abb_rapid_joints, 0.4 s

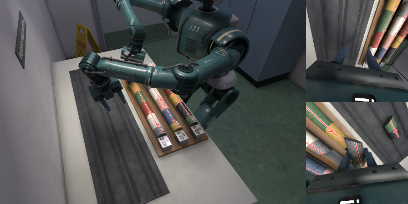R joints 110 23 -105 117 -91 76 33, 403 -43 104, 26 0 -97, 84 -50 22, 41. L joints 98 26 -90 60 103 -109 -54, 538 199 151, -26 1 -96, -96 0 26, 56. Torso joints 306. Base. Camera 626 800 732, -27 -66 -70, -92 39 -1
T_ROB_R: MoveAbsJ [110.5,23.4,-105.4,116.8,-91.4,75.8,32.8], vmax, fine, tool0;
T_ROB_R: g_MoveTo 41.3;
T_ROB_L: MoveAbsJ [97.8,26.0,-90.1,59.6,102.9,-109.3,-54.4], vmax, fine, tool0;
T_ROB_L: g_MoveTo 56.3;
Set_torso [306.4];
Set_base [0.0,0.0,0.0];

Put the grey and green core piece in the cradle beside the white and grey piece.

T_ROB_R: MoveAbsJ [110.9,18.8,-103.6,126.9,-92.0,77.0,17.8], vmax, fine, tool0;
T_ROB_R: g_MoveTo 31.5;
Set_base [0.0,0.3,0.0];
